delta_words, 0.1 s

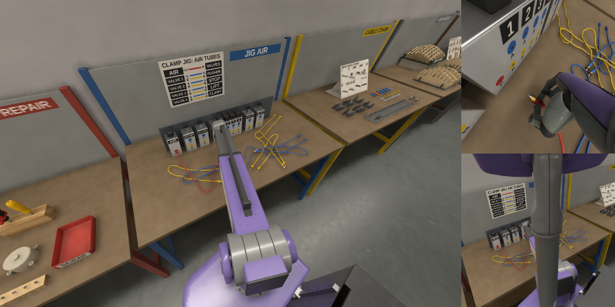R -62 801 818, -42 91 2, 82 37 43, 0, tips 19 36 104, 20 58 104, 7 32 69, -8 29 64, -17 31 57. Base. Camera 838, 0 73 68, 100 0 0

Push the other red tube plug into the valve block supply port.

R left 6 down 6 away 14 ccw 1t501514491i503484488m500500500r500500499l500500501 B500500500
